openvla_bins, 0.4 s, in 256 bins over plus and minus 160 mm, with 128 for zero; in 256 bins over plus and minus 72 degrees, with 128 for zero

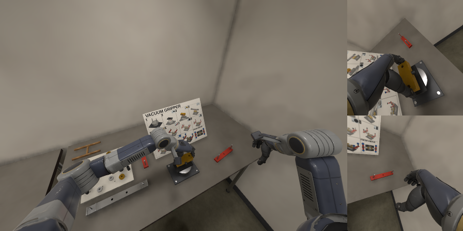R 365 164 503, 0 79 61, 33 -58 75, 72, tips 15 3 124, 21 91 125, 4 90 125, -13 91 121, -28 91 109. L 56 231 621, 0 79 61, -90 27 -35, 92, tips 14 9 124, 24 -98 125, 6 -98 126, -11 -43 56, -22 -42 51. Base. Camera 678, 0 -79 -61

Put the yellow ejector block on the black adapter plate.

128 128 128 128 128 128 191 128 128 128 128 128 128 128 128 128 128 128 128 128 128 128 128 131 130 128 128 128 204 128 128 128 128 128 128 128 128 128 128 128 128 128 128 128 128 128 128
